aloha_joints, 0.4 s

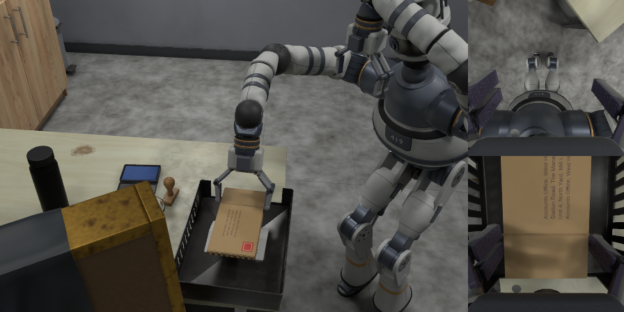R joints 135 19 69 63 -67 -63 -1, 610 -78 77, 28 25 -93, 66 -75 0, 113. L joints 165 4 100 76 -43 -110 85, 280 -29 329, 0 0 -100, 0 -100 0, 120. Torso joints 351. Camera 1213 643 962, -49 -62 -61, -78 62 0
[2.878, 0.075, 1.750, 1.331, -0.752, -1.924, 1.492, 1.00, 2.348, 0.326, 1.202, 1.102, -1.173, -1.106, -0.017, 0.94, 0.351]

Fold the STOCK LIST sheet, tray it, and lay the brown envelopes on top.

[2.878, 0.075, 1.750, 1.331, -0.751, -1.924, 1.492, 1.00, 2.280, 0.335, 1.153, 1.139, -1.203, -0.995, -0.009, 0.83, 0.351]
